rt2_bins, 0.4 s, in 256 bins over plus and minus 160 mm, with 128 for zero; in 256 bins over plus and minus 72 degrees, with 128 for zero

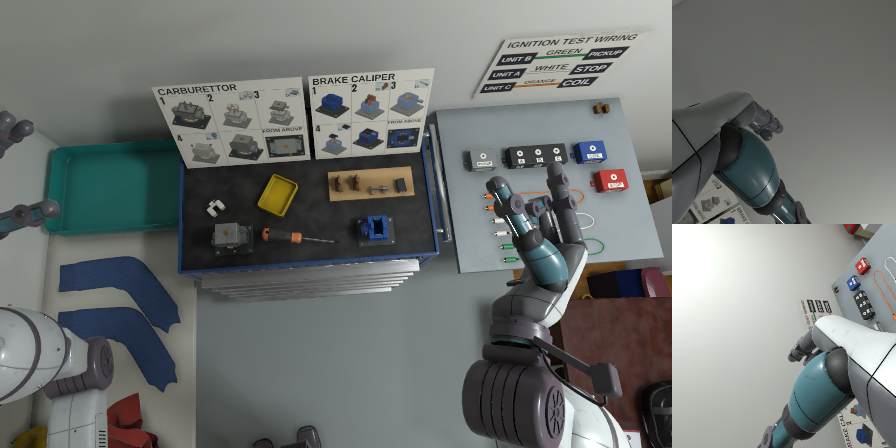R 579 -613 608, 97 0 24, 13 -83 -54, 83, tips 21 -14 152, 22 125 154, 9 54 93. L 757 -32 610, 34 -93 17, -94 -32 14, 119, tips 21 14 152, 30 -130 154, 6 -130 154. Base. Camera 473 -342 1077, 24 -7 -97, -26 -96 0

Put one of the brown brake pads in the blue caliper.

0 168 178 103 159 115 150 76 128 128 128 128 128 128 128 128 128 128 128 128 128 128 128 0 128 128 128 128 128 128 128 128 128 128 128 128
